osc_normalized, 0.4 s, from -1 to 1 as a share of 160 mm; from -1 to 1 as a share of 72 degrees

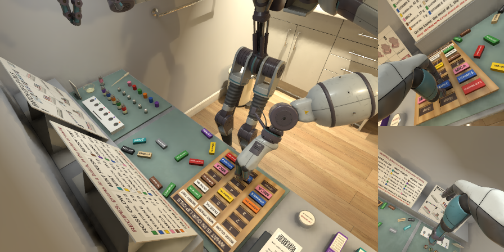R 697 -121 546, 0 0 -100, 100 0 0, 119, tips 21 -13 152, 30 130 154, 6 130 155. L 554 374 55, 0 0 -100, -100 1 0, 6, tips 21 -39 153, 24 -76 155, 9 -56 79. Camera 1001 579 782, -47 -52 -71, -71 70 -4

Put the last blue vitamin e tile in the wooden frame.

[0.000, 0.001, 0.000, 0.000, 0.000, 0.000, -1.00, 0.000, 0.000, 0.000, 0.000, 0.000, 0.000, 0.000, 0.000, 0.000, -0.002, -0.002, -0.012, -0.001, 0.004, 0.006, 1.00, 0.000, 0.000, 0.000, 0.000, 0.000, 0.000, 0.000, 0.000, 0.000]
